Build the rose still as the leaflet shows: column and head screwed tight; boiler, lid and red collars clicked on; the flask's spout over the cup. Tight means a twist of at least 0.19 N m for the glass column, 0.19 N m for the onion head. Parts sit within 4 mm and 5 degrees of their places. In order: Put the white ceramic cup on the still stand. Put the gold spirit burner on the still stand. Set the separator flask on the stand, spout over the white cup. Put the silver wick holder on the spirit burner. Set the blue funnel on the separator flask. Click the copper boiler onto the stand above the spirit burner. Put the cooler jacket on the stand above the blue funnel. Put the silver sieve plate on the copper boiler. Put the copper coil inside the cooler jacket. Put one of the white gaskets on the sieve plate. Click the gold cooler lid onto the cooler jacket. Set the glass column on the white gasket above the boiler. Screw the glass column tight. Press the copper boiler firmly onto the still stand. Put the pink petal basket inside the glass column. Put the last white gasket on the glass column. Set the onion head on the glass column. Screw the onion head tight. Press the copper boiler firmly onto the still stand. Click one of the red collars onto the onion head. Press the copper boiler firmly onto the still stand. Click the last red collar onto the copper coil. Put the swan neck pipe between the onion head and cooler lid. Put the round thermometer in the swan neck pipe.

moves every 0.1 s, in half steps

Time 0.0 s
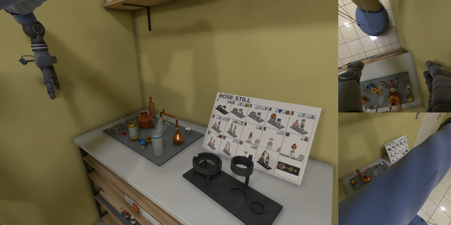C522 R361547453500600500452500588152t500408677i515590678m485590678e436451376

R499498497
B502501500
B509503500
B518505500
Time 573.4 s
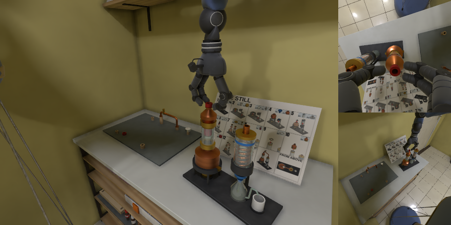C522 R533553391500600501452499588039t500468659i515530660m485530660e535432289

R496496500t500495501i500507503m500507503
R496494500t500492507i500511509m500511509
Rt500494506i500506503m500506503
R497494501t500493510i500510513m500510513
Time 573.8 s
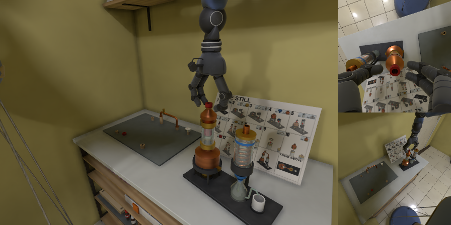C522 R533553391500600501452499588055t500461665i515538666m485538666e535432289

Rt500486512i500513511m500513511
hold
Ri500506504m500506504
hold
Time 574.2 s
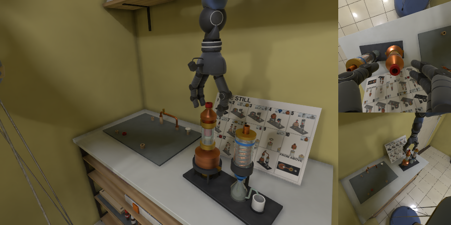C522 R533553391500600501452499588082t500447677i515551678m485551678e535432290

hold
hold
hold
hold
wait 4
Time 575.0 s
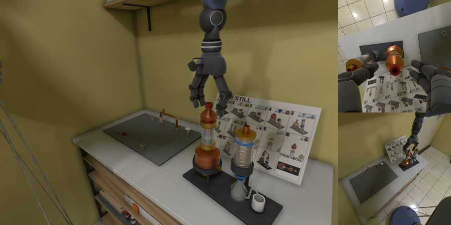C522 R533553391500600501452499588082t500447677i515551678m485551678e535432290

R494498499502502496500
R492500498504504493500t500499500i500501500m500501500
R488504496506506487500
R488508496508508484500
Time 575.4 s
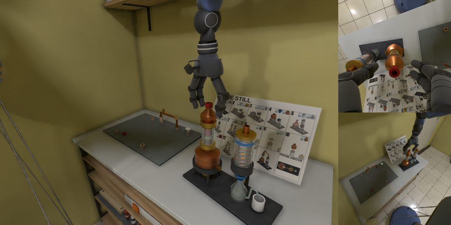C522 R532554391506600504455499589083t500446676i515552678m485552678e534433288

R488510496508508479500i500501500m500501500
R488512496509510478500t500499500i500502500m500502500
R486516497510512476500
R484518496511512474500t500498500i500502500m500502500
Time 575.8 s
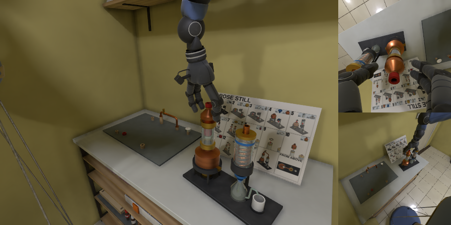C522 R530557390523597509462500593085t500446676i515553678m485553678e534435286

R486518497511512474500
R488520496511512474500t500497500i500502500m500502500
R490522497509510473500t500498500e505518518
R489526499509510473500t500497500i500503500m500503500e507518530
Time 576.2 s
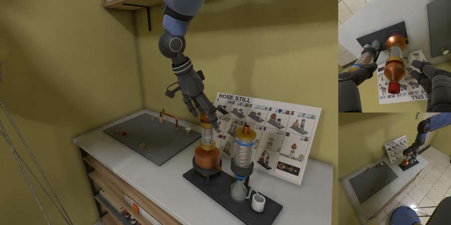C522 R529562390542590513470500595089t500443676i515555678m485555678e535439289

R492534503509512473500
R494544504508512475500t500496500i500504500m500504500
R497550505506512479500
R498554504505510480500t500496500i500504500m500504500
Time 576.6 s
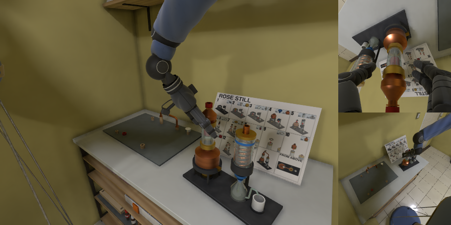C522 R530572391557581513479499598096t500440677i515558678m485558678e537445301

R501560503505510485500t500496500i500505500m500505500e504542551
R502566501504508488500i500504500m500503500e502540541
R502562501t500496500i500505500m500505500e497536523
R499554502502502496500i500503500m500503500e496530509
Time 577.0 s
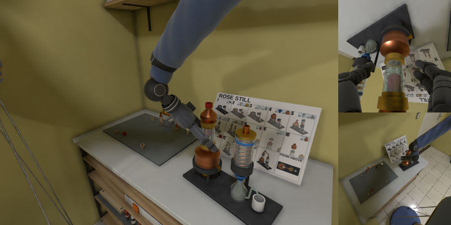C522 R531586391563576512483498599105t500436677i515563678m485563678e538454312

R496548503t500496500i500504500m500504500e497522501
R496542503500500500500e496516498
R496540500
R496534498e494518481
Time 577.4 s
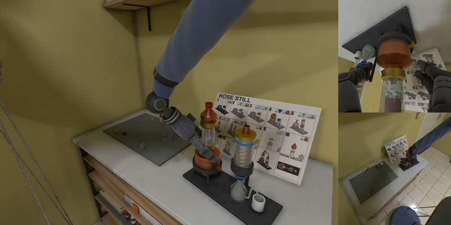C522 R532596392564576512484498599111t500433677i515566678m485566678e538459314

R494528499e493520474
R494522499e494516477
R493516501e497508487
R495510502
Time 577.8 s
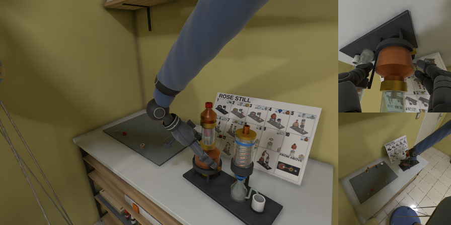C522 R531602391564576512484498599111t500432677i515566678m485566678e536464312

hold
hold
R496496500
hold
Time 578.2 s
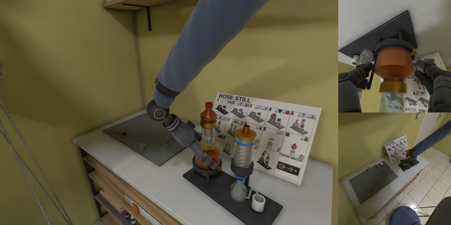C522 R531602391564576512484498599111t500432677i515566678m485566678e536464312

hold
hold
R496498500t500506500i500496500m500496500
Rt500508500
Ri500495500m500496500
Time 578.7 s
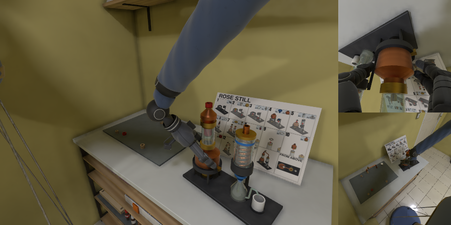C522 R531602391564576512484498599102t500438677i515563678m485563678e536464311

R496496500t500502500i500495500m500495500
Ri500495500
Ri500495500m500495500
Rt500502500i500495500m500495500
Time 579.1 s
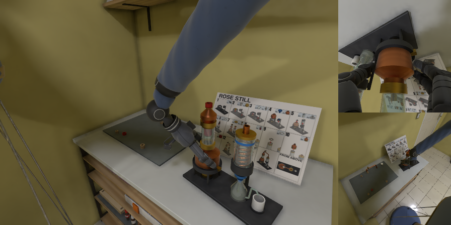C522 R531602391563576512484498599096t500439677i515558678m485558678e536464311

Rt500503500i500495500m500495500
Rt500504500i500495500m500495500
Rt500503500i500495500m500495500
Rt500498500i500495500m500499500
Rt500502500i500497500m500497500
Rt500511500i500492500m500492500
Rt500520499i500487499m500486499
